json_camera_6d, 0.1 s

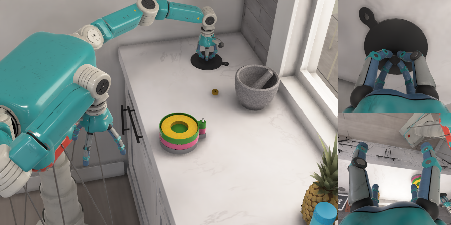R -191 85 1303, -2 75 66, 35 -61 71, 126, tips 0 -73 123, 72 0 123, 0 72 123, -72 0 123. L 175 -261 2224, 3 73 68, -6 68 -73, 18, tips 0 16 123, 16 0 123, 0 -16 123, -16 0 123. Base. Camera 1284, 2 -75 -66
{"right": {"position": [-0.191, 0.085, 1.303], "rotation": [-0.935, -0.249, 0.251, 0.353, -0.609, 0.710], "gripper": 0.126, "thumb": [0.000, -0.073, 0.123], "index": [0.072, 0.000, 0.123], "middle": [0.000, 0.072, 0.123], "ring": [-0.072, 0.000, 0.123]}, "left": {"position": [0.175, -0.261, 2.224], "rotation": [0.998, 0.016, -0.065, -0.058, 0.682, -0.729], "gripper": 0.018, "thumb": [0.000, 0.016, 0.123], "index": [0.016, 0.000, 0.123], "middle": [0.000, -0.016, 0.123], "ring": [-0.016, 0.000, 0.123]}, "base": [0.000, 0.000, 0.000]}

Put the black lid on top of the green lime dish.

{"right": {"position": [-0.192, 0.085, 1.304], "rotation": [-0.935, -0.249, 0.251, 0.353, -0.609, 0.710], "gripper": 0.126, "thumb": [0.000, -0.073, 0.123], "index": [0.072, 0.000, 0.123], "middle": [0.000, 0.072, 0.123], "ring": [-0.072, 0.000, 0.123]}, "left": {"position": [0.175, -0.273, 2.213], "rotation": [0.998, 0.018, -0.065, -0.059, 0.682, -0.729], "gripper": 0.003, "thumb": [0.000, -0.008, 0.106], "index": [-0.020, 0.000, 0.095], "middle": [0.000, 0.019, 0.096], "ring": [0.019, 0.000, 0.095]}, "base": [0.000, 0.000, 0.000]}
